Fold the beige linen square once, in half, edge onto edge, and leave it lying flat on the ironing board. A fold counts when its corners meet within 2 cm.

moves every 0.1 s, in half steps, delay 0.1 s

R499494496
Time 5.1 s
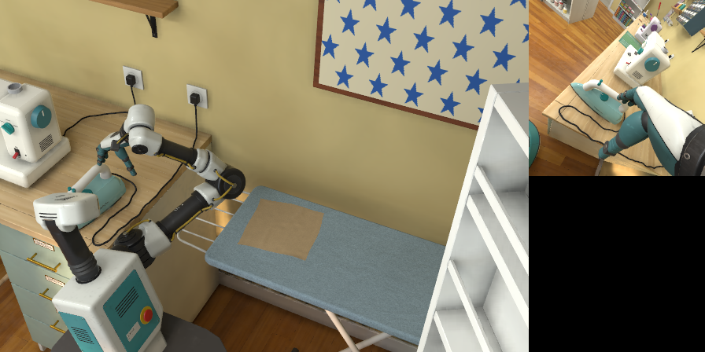C541 R391810622500600500410500544096t515488623i521606624m504606625r487607622l472604602e472816614

R500490496e495504508
R502482495e495496510
R502470493e495486515
R502460493501500502500e492478523
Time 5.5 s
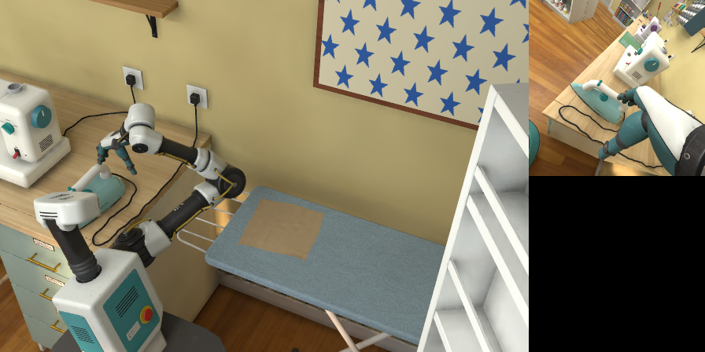C541 R392807622500600500410500544096t515488623i521606624m504606625r487607622l472604602e472814614

R502452493e499464513
R500444494e516438485
R500440496e521428477
R500446494e509444496
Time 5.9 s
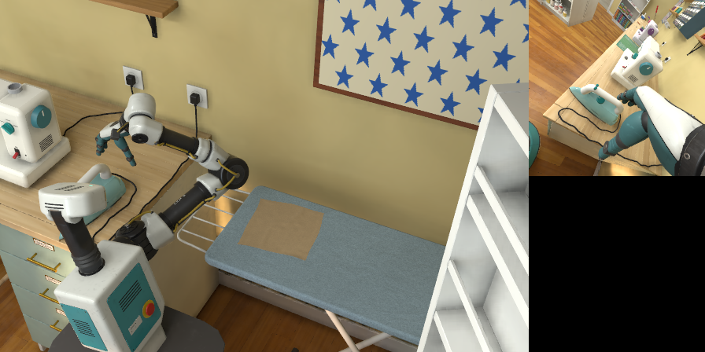C541 R393797621499600500410499544096t515488623i521606624m504606625r487607622l472604602e476801610

R498452494e498464518
R497454497e494468524
R497452497e498462516
R496450495e502456510
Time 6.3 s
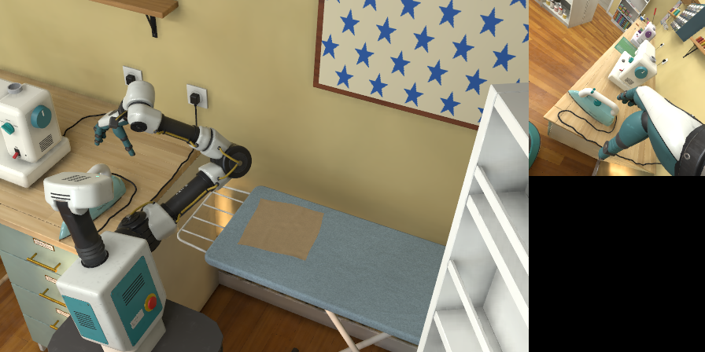C541 R393788621499600500410499544096t515488623i521606624m504606625r487607622l472604602e477791612

R496450495e503454507
R497448497e505450502
R497452497e500458511
R495452498e502456506
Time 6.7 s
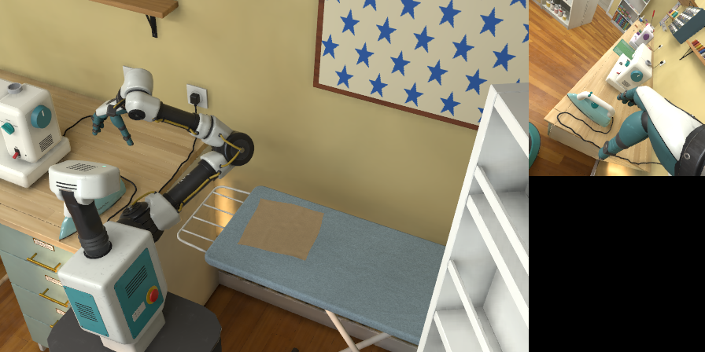C541 R393778621499600500410499544096t515488623i521606624m504606625r487607622l472604602e478780611

R495456498e500460511
R497454497e504454500
R494456496e501458504
R494454496e503456503
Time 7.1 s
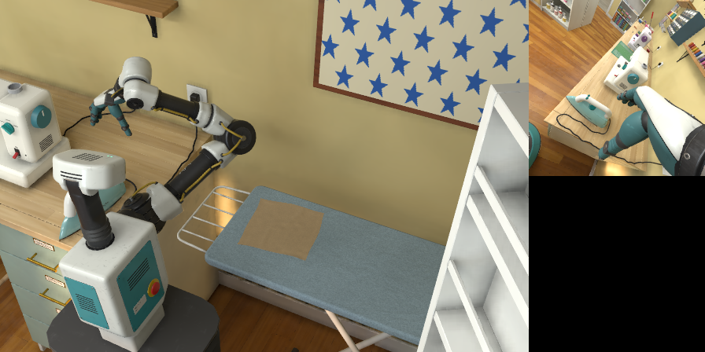C541 R393770621499600500410499544096t515488623i521606624m504606625r487607622l472604602e480769609

R494456496e499460509
R495456498e499462509
R495456498e500458504
R495458498e500458504
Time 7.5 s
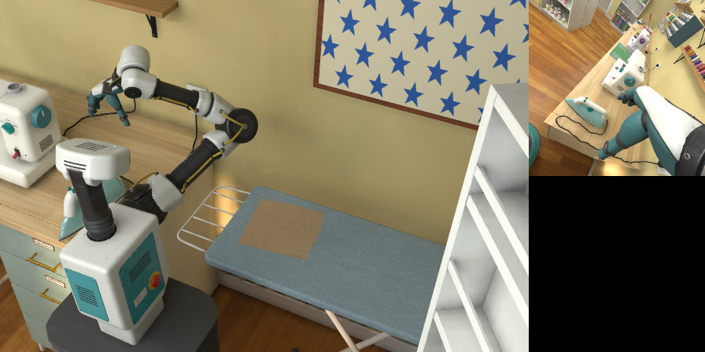C541 R392762621499600500410499544096t515488623i521606624m504606625r487607622l472604602e481758608

R495456498e501458504
R492458497e499464509
R493462498e492476523
R493470498499500498500e476504550
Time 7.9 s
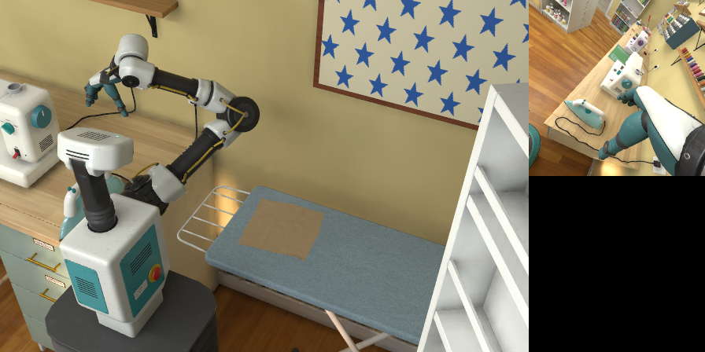C541 R392754621499600500410499544096t515488623i521606624m504606625r487607622l472604602e482750608

R493480498e475514546
R493490498e486510525
Re496506506
hold
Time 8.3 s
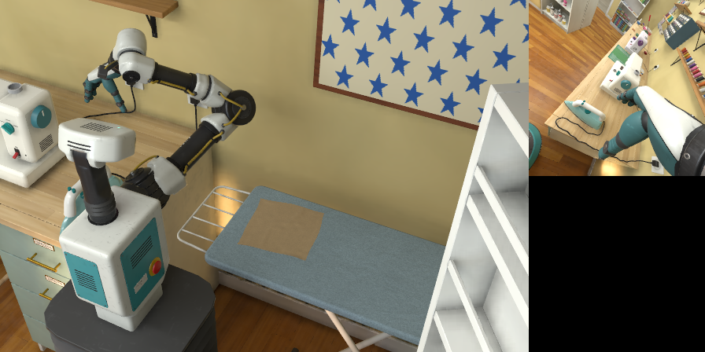C541 R392753622500600500410500544096t515488623i521606624m504606625r487607622l472604602e479751614

hold
hold
R514474514501510502500
R536454531502520506500
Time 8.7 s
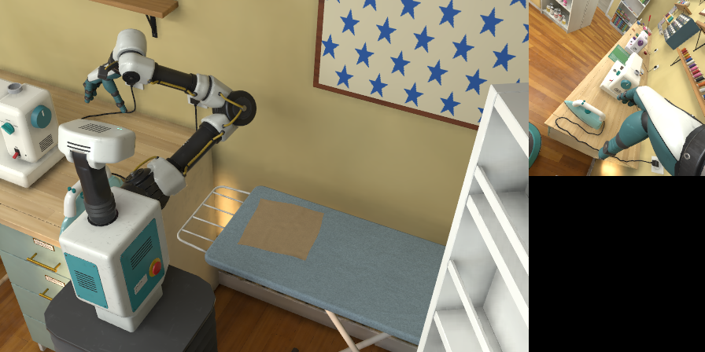C541 R393751622499600500411500546096t515488623i521606624m504606625r487607622l472604602e480750613

R560438543503530507500
R576430552504538509500
R589426558502544512500
R597426561503546514500
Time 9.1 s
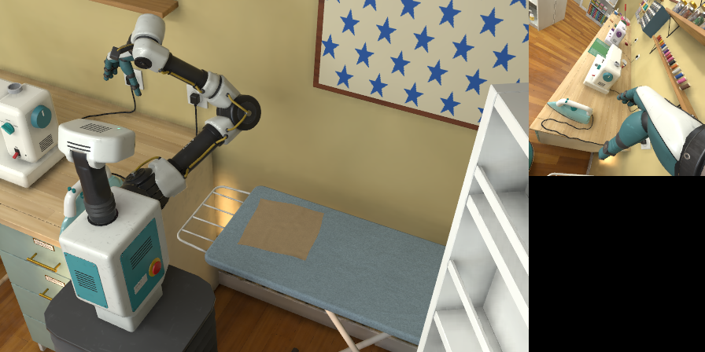C541 R408738633492600503426492567096t515488623i521606624m504606625r487607622l472604602e484752609

R604430565503546514500
R607434566503546514500
R608442563504548516500
R614446561504550516500
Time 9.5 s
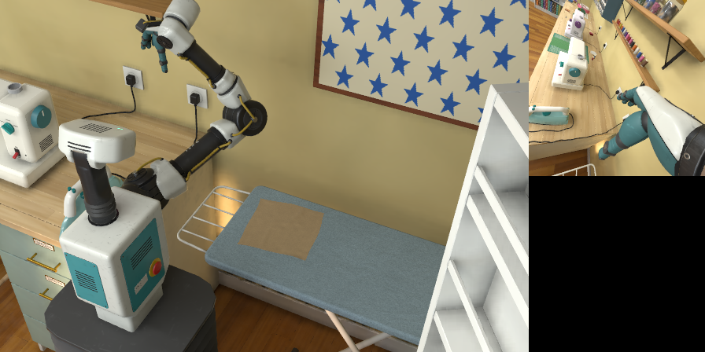C541 R431726647483598509454484587096t515488623i521606624m504606625r487607622l472604602e487752605

R615452558504550516500
R619458557504550516500
R618466555505550518500
R619474552505552518500
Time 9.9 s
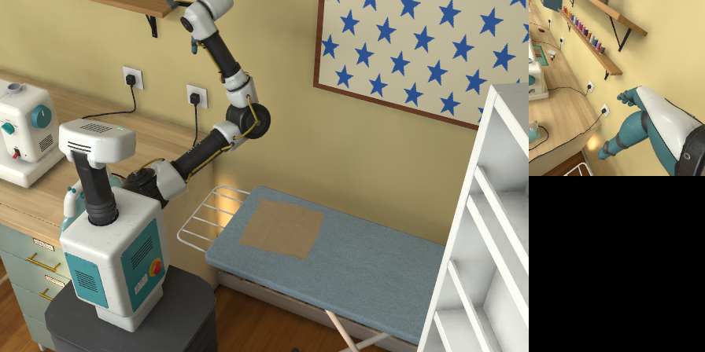C541 R457718658475595518490478597096t515488623i521606624m504606625r487607622l472604602e489752603

R619482548505552518500
R617490542502552516500
R615498537502552516500
R610506530501552514500
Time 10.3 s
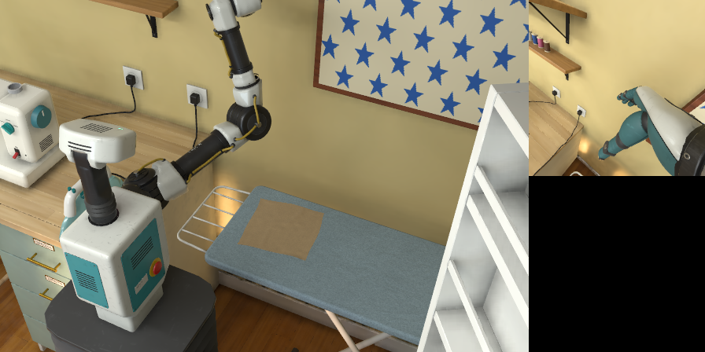C541 R482716667471591530528478593096t515488623i521606624m504606625r487607622l472604602e489753604

R606514525501552514500
R603522518501554514500
R599528511499554513500
R592534505497552514500
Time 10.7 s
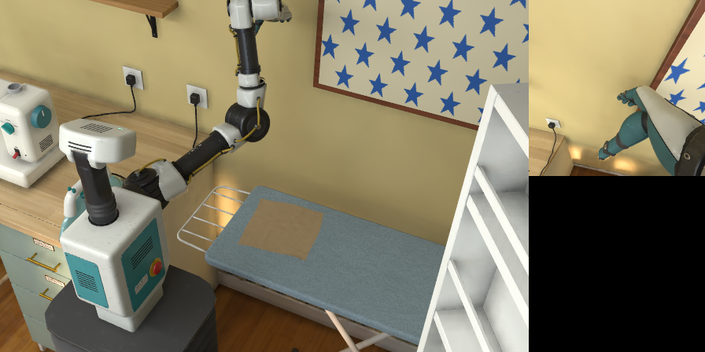C541 R505721671474588541563484576096t515488623i521606624m504606625r487607622l472604602e488757607

R588538500497552514500
R581542494497552514500
R574546491495552515500
R567552485492552514500
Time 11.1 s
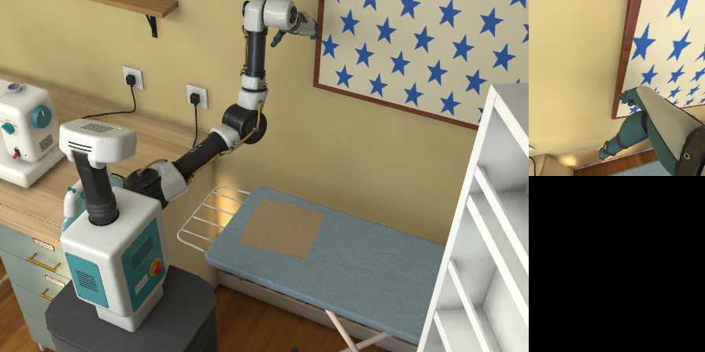C541 R524730670479586547588495548096t515488623i521606624m504606625r487607622l472604602e485762611

R561556481492552514500
R556556478491552514500
R550558474491552516500
R546562469491552516500
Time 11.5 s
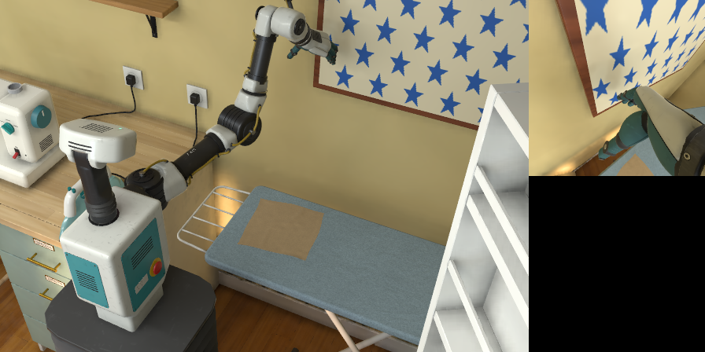C541 R537743666486587548599508513096t515488623i521606624m504606625r487607622l472604602e482766616

R538564466489550517500
R535566463487550516500
R532566462487550516500
R528568461489550515500
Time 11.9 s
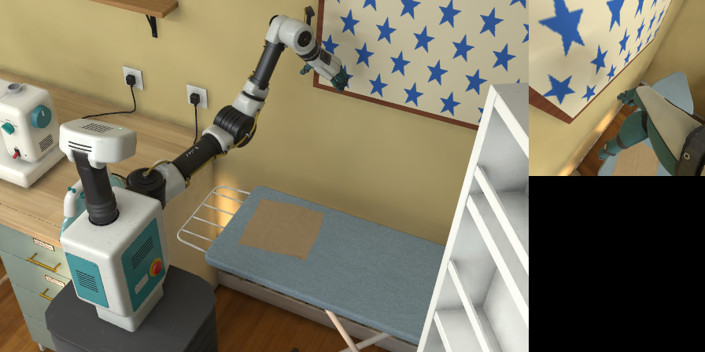C541 R545758658492589545595521476096t515488623i521606624m504606625r487607622l472604602e478770619

R526572458488552518500
R522574457488550518500
R519576456487550516500
R515578456486550514500
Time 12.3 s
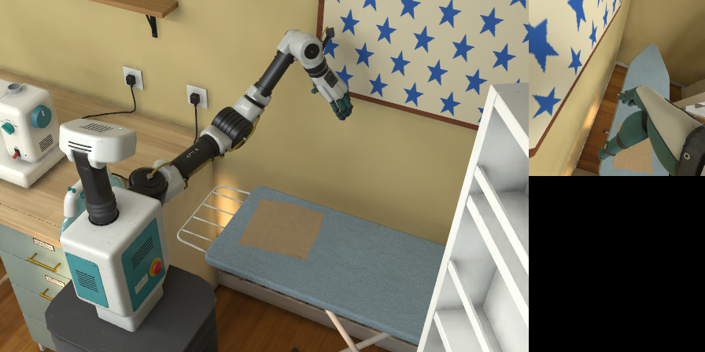C541 R551774649496591540577529442096t515488623i521606624m504606625r487607622l472604602e476773621

R510584455486550514500
R507586458486550514500
R503592458484550513500
R498596456483550511500
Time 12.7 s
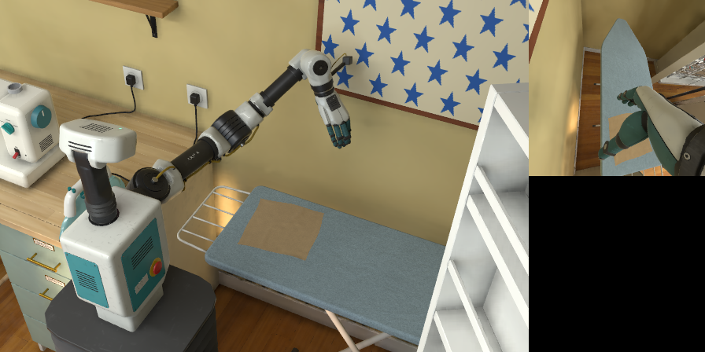C541 R554793640499595532547528416096t515488623i521606624m504606625r487607622l472604602e476777621

R492602456483550511500
R487604456482550509500
R482608453482550509500
R475610452483550507500
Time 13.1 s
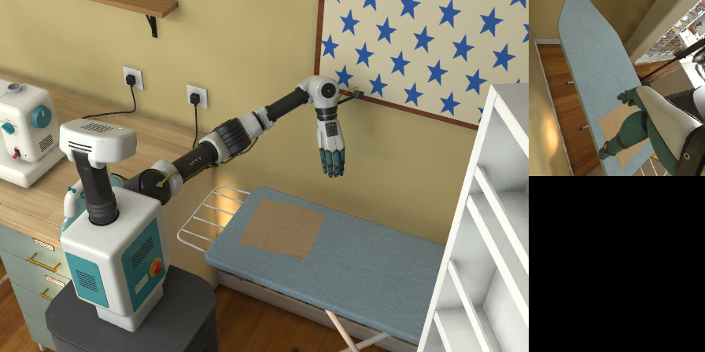C541 R553815631501598520512519403096t515488623i521606624m504606625r487607622l472604602e476784621

R469610452482550505500
R464602456484546504500
R463590459486538501500
R467574466489530500500
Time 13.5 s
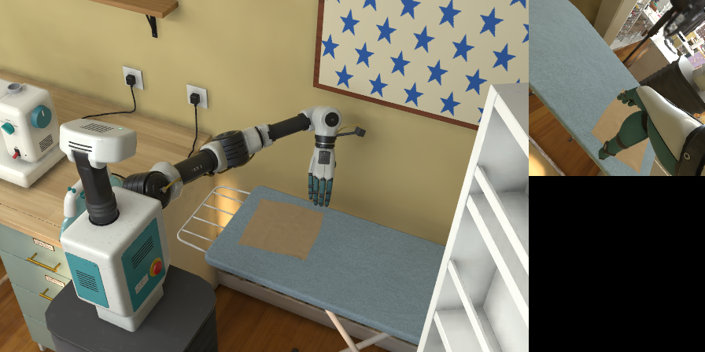C541 R547837622503600507480508402096t515488623i521606624m504606625r487607622l472604602e474793620

R470558473491524499500
R473544476492520501500
R476532482494516500500
R479524485496512500500
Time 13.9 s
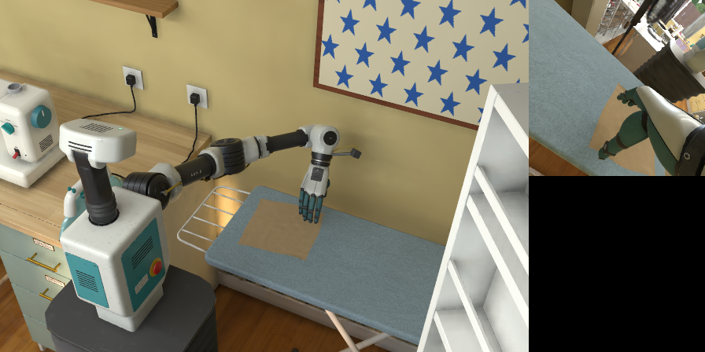C541 R543848618503600501465502406096t515488623i521606624m504606625r487607622l472604602e473798619

R486512491
hold
hold
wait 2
R492508497
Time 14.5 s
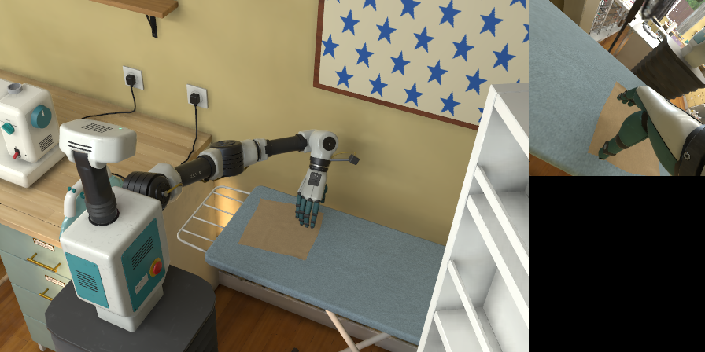C541 R542850617503600500463501407096t515488623i521606624m504606625r487607622l472604602e473799619

R494528496501500497500
R496542495500500496500
R497540497
R497532497499498498500
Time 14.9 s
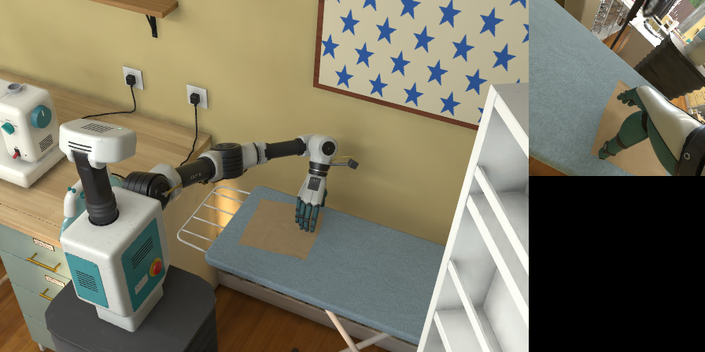C541 R542857616505600500463502407096t515488623i521606624m504606625r487607622l472604602e473802618

R496520495
R494510496
R493504498
hold
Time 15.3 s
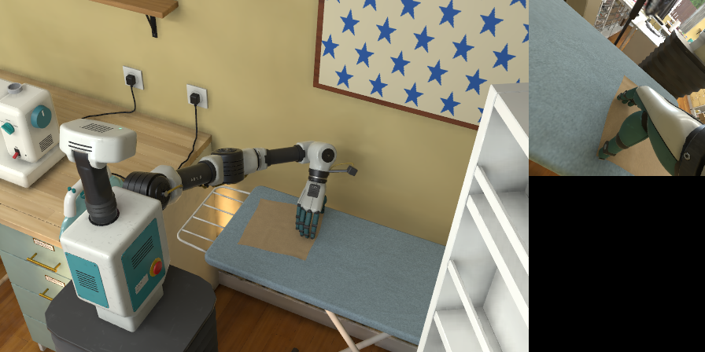C541 R542862616505600499463501407096t515488623i521606624m504606625r487607622l472604602e473804617

R495500498
hold
hold
hold
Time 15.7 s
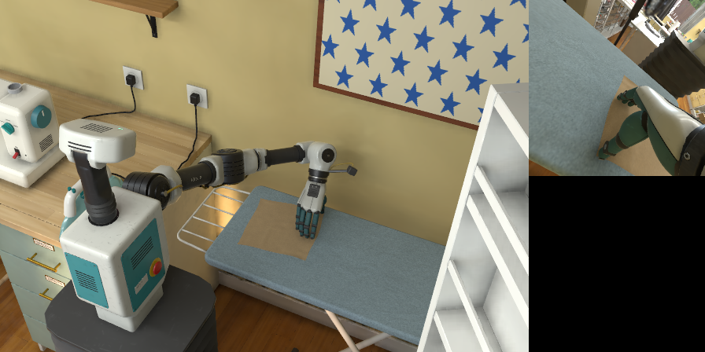C541 R542862616505600499463501407096t515488623i521606624m504606625r487607622l472604602e473804616

R501498491504498500500
R512498480504496500500
R525498465504494499500
R538500453504490499500m501500501
R547500445502488499500
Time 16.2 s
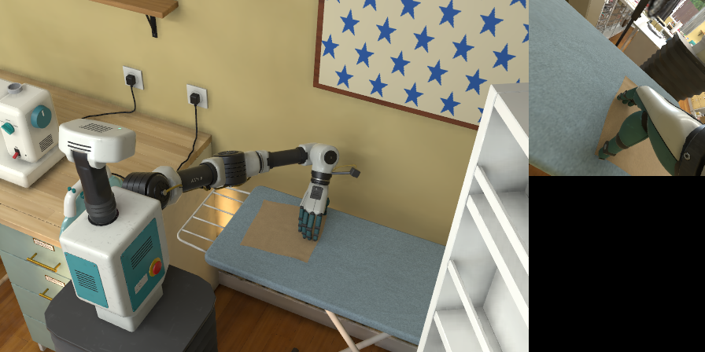C541 R546862612505600500466502406096t515488623i521606624m503606625r487607622l472604602e477806613

R553500438501488497500
R555498438501488497500m502500501
R553498438504486499500
R549500444504486499500m503501500
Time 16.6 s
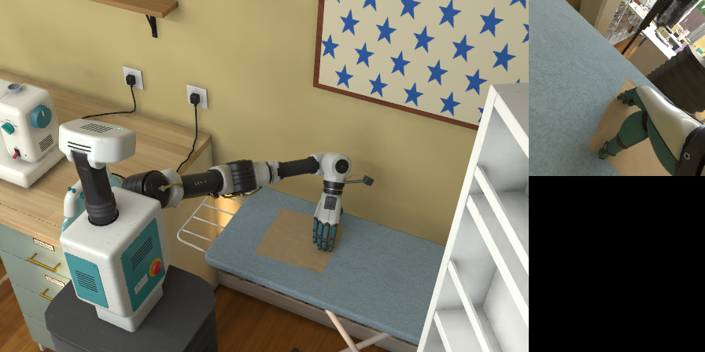C541 R557861600505600501474502404096t515488623i521606624m503606626r487607622l472604602e485807604

R541500452501488497500
R533498459501490497500
R524498467502492499500
R515498479
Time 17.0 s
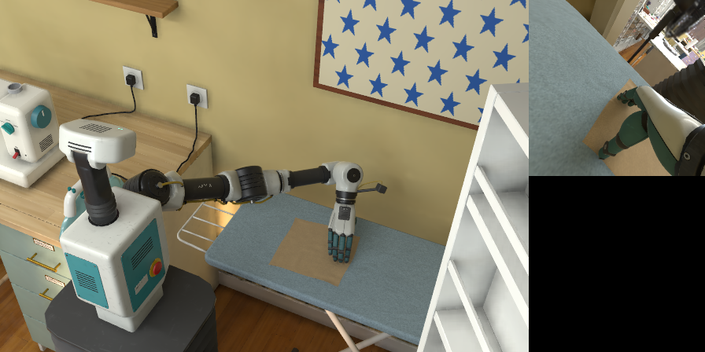C541 R566862590505600501481502402096t515488623i521606624m505606625r487607622l472604602e490806597

hold
hold
hold
R495484498
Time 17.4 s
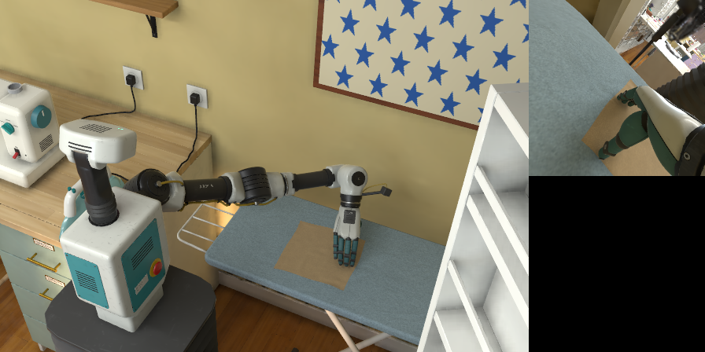C541 R568862589505600501482502402096t515488623i521606624m505607625r487607622l472604602e492805595

R495470498
R493456498500500500500m499500500
R494452500
R494466500
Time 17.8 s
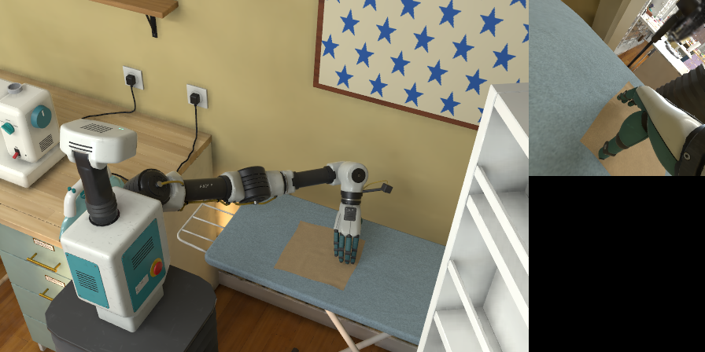C541 R568856589504600501482502402096t515488623i521606624m505607625r487607622l472604602e491804597

R495484498
hold
hold
hold
hold
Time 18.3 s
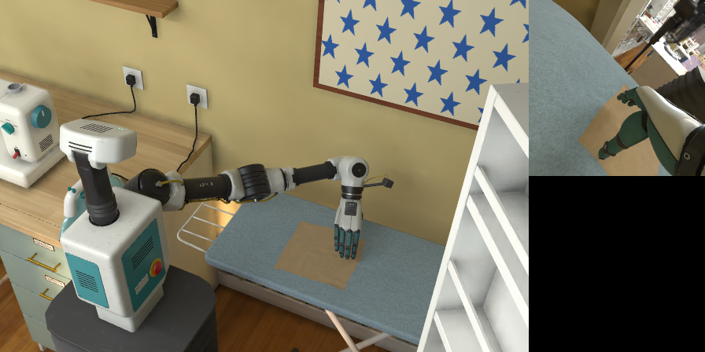C541 R568853589504600501482502402096t515488623i521606624m504607625r487607622l472604602e491804597

R490494497
R488492496
R490492495
hold
hold
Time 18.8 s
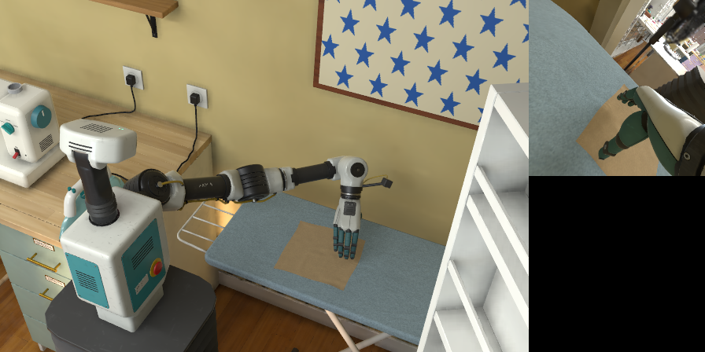C541 R567853588505600501482502402096t515488623i521606624m504607625r487607622l472604602e490805598

R496492500t500501500i500499500m500498500r500499500l500499500
R500478500500490500500t500511501i500488501m500487500r500488500l500491505
R507460502501478502500t500512501i500487501l500492504
R511452502503468503500t500515501i500487501m500489500r500489500
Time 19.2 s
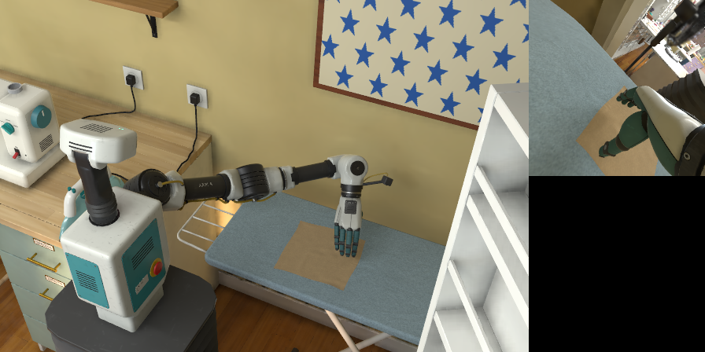C541 R568849589504600502489502401085t515497624i521595625m504597625r488597622l472598606e489804599

R514452503503460503500t500513500i500488500m500488500r500488500l501490504
R514462503503454503500t500513500i500488500m500488500r500488500l500487502
R516468502503450503500t500512500i500490500m500488500r500488500l500487501
R513476501505450502500t500512500i500489500m500488500r500488500l500490500
